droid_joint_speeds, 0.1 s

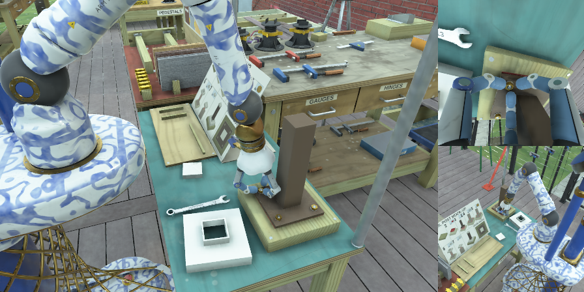R joints 12 45 -3 117 26 7 -26, 498 -108 814, 21 -4 -98, 95 -23 21, 20, tips 0 -18 132, 16 9 133, -15 9 133. Torso joints 580. Base. Camera 224 -611 1349, 25 78 -57, 95 -31 -2

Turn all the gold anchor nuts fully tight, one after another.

[-0.20, 0.04, -0.27, -0.11, 0.78, 0.32, 0.99, 0.86, 0.000, 0.000, 0.000, 0.000, 0.000, 0.000, 0.000, 0.000, 0.000, 0.000, 0.000, 0.000, 0.00]
